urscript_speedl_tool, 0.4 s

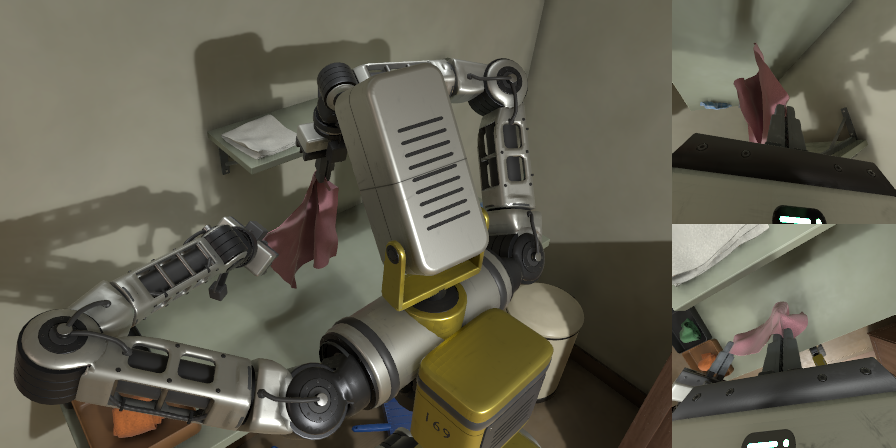R -25 557 897, -14 96 25, 91 2 42, 2. L -148 665 818, 14 59 79, -78 -43 46, 2. Base. Camera 917, 0 60 80, 100 0 0

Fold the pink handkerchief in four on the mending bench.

speedl(in_tool([-0.001, -0.001, 0.003, -0.01, 0.03, -0.08]), a=5) # right
rq_move(254) # right
speedl(in_tool([0.002, 0.002, -0.005, -0.02, 0.02, 0.02]), a=5) # left
rq_move(255) # left
set_base([0.000, 0.000, 0.000])
